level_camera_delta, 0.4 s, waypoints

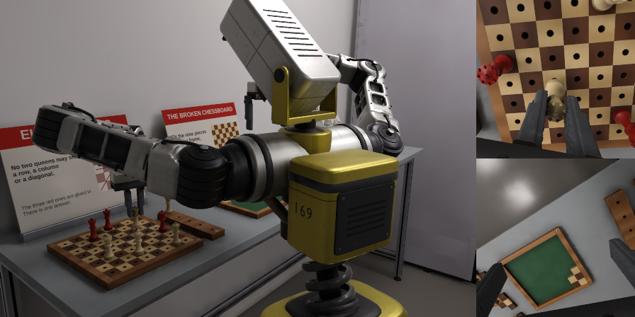R 84 174 1146, 0 100 0, -86 0 -51, 110. L -283 398 1033, 1 100 0, -85 1 -52, 19. Base. Camera 488, 0 23 97, 100 0 0

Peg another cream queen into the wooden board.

L500514500500500500481 B500500500
